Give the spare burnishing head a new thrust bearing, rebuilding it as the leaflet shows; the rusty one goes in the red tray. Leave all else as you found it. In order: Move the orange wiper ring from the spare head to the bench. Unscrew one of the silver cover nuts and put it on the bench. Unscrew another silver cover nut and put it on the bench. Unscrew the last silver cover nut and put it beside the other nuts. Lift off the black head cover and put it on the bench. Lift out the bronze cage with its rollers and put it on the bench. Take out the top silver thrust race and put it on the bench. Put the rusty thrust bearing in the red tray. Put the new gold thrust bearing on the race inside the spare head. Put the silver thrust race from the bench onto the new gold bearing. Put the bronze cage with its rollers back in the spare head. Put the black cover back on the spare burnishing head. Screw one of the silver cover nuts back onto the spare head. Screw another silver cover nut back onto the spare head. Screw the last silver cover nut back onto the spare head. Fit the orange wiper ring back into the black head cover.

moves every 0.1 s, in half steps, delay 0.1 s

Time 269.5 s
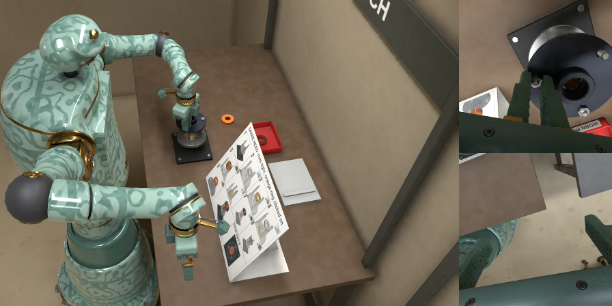C548 R487744387500600500514500401110e419668371 L476784537500600500560500580012e448744602

L500500500499616498500e491536487
L500500500500608500500
L500500500500568500500
L500500500500526500500
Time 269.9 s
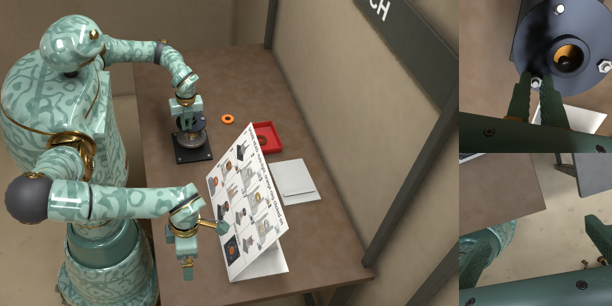C548 R487744387500600500514500401110e419668371 L475784537500600500599500512012e447750600

hold
hold
L500498500500498500514
L500498500500498500508
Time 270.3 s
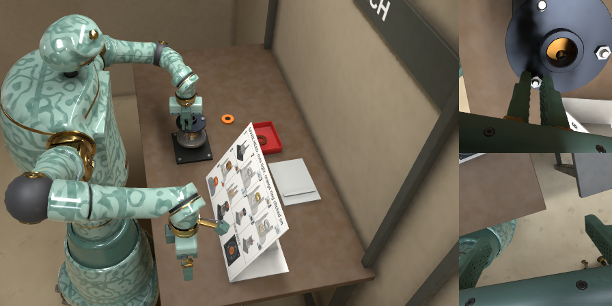C548 R487744387500600500514500401110e419668371 L475784537500600500600500507012e447750600

hold
hold
L498500501500492500500
L498500501500452500500
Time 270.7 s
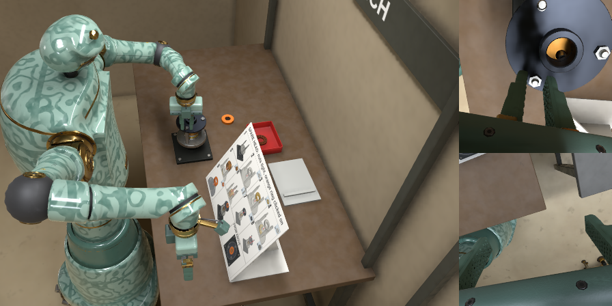C548 R487744387500600500514500401110e419668371 L476784537500600500600500509020e447750600

L499500498500410500500e504480509
L500498500500388500500
L500498500500384500500
L500500500500382500500e505472511
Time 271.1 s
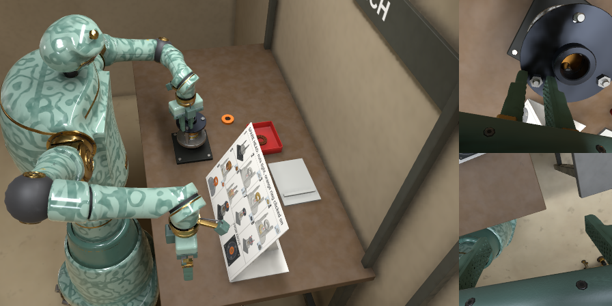C548 R487744387500600500514500401110e419668371 L476784537500600500573500568020e448744602

L498500501500382500500
L498500501500384500500
L500498500500384500500e505474506
L500498500500384500500
